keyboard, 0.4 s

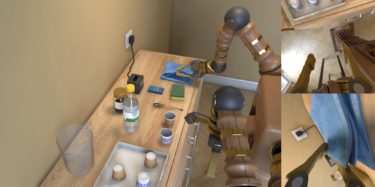R 202 740 1179, -83 41 38, 2 71 -71, 5. L 204 593 486, 0 100 0, 32 0 95, 80. Camera 789, 0 60 80, 100 0 0

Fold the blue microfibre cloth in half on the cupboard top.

R> a1 f1 s2 e1 z2
